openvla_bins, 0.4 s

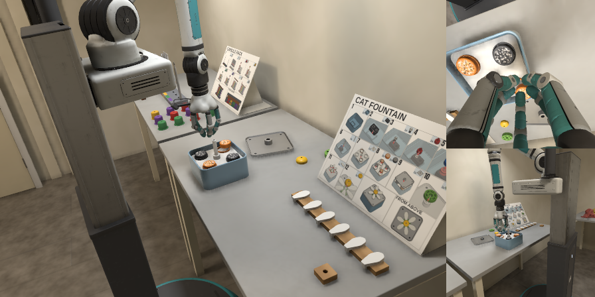R -59 -62 1335, 14 88 45, 74 -39 54, 19, tips 0 -16 147, 16 -5 148, 10 14 148, -11 15 147, -17 -5 148. Base. Camera 686, -14 -88 -45

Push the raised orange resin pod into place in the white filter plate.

166 125 141 132 153 140 2 128 130 127 125 129 127 127 126 127 130 126 127 130 129 127 128 128 128
